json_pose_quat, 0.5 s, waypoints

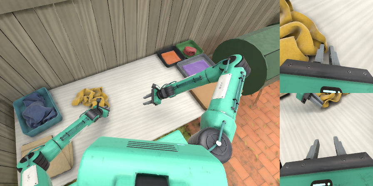R 521 -276 137, 35 66 -67, 88 -47 0, 41. L 640 -18 33, 44 -54 -72, -77 -64 0, 15. Base. Camera 79 4 1067, 47 -25 -85, -44 -90 2
{"right": {"position": [0.521, -0.276, 0.137], "rotation": [0.210, -0.783, -0.470, -0.349], "gripper": 0.041}, "left": {"position": [0.640, -0.018, 0.033], "rotation": [0.160, 0.840, -0.393, 0.339], "gripper": 0.015}, "base": [0.000, 0.000, 0.000]}

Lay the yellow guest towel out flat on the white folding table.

{"right": {"position": [0.521, -0.275, 0.138]}, "left": {"position": [0.647, -0.016, 0.029], "rotation": [0.159, 0.841, -0.391, 0.338], "gripper": 0.005}}
